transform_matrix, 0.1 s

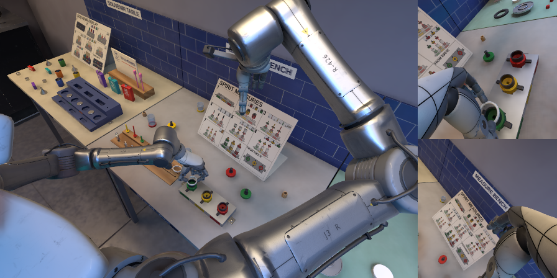R 601 -207 500, 0 0 -100, 100 0 0, 104, tips 9 -10 133, 25 112 135, 7 113 135, -11 113 131. L 565 -48 68, -16 5 -99, -49 86 13, 21, tips 15 -24 122, 17 -75 124, 7 -47 73, -11 -45 65. Base. Camera 56 -300 892, 66 24 -72, 35 -94 1
right matrix: 0.000 1.000 -0.003 0.601 1.000 0.000 0.001 -0.207 0.001 -0.003 -1.000 0.500; gripper: 0.104; thumb: 0.009 -0.010 0.133; index: 0.025 0.112 0.135; middle: 0.007 0.113 0.135; ring: -0.011 0.113 0.131
left matrix: -0.856 -0.493 -0.156 0.565 -0.506 0.861 0.054 -0.048 0.107 0.125 -0.986 0.068; gripper: 0.021; thumb: 0.015 -0.024 0.122; index: 0.017 -0.075 0.124; middle: 0.007 -0.047 0.073; ring: -0.011 -0.045 0.065
base: 0.000 0.000 0.000

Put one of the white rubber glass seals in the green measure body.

right matrix: -0.001 1.000 -0.003 0.600 1.000 0.001 0.000 -0.207 0.000 -0.003 -1.000 0.500
left matrix: -0.861 -0.506 -0.057 0.562 -0.509 0.854 0.111 -0.046 -0.007 0.124 -0.992 0.066; gripper: 0.006; thumb: 0.015 -0.027 0.121; index: 0.017 -0.073 0.124
